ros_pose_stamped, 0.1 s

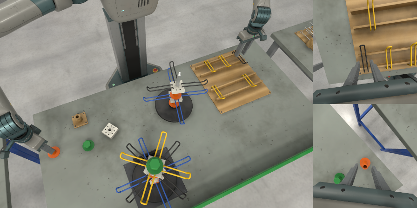R 558 -602 77, 0 0 -100, -78 -62 0, 52. L 422 525 52, 0 0 -100, 0 -100 0, 38. Base. Camera 975 -267 944, -43 20 -88, 40 92 1
right_pose: {position: {x: 0.5585, y: -0.6022, z: 0.0765}, orientation: {x: 0.900, y: -0.435, z: 0.001, w: 0.001}}
right_gripper: {position: 0.0521}
left_pose: {position: {x: 0.4218, y: 0.5252, z: 0.0525}, orientation: {x: 1.000, y: -0.002, z: 0.000, w: 0.002}}
left_gripper: {position: 0.0379}
base: {forward: 0.0000, left: 0.0000, turn_left: 0.000}

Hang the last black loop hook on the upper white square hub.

right_pose: {position: {x: 0.5584, y: -0.6024, z: 0.0765}, orientation: {x: 0.900, y: -0.435, z: 0.001, w: 0.000}}
left_pose: {position: {x: 0.4217, y: 0.5250, z: 0.0487}, orientation: {x: 1.000, y: -0.002, z: 0.000, w: 0.002}}
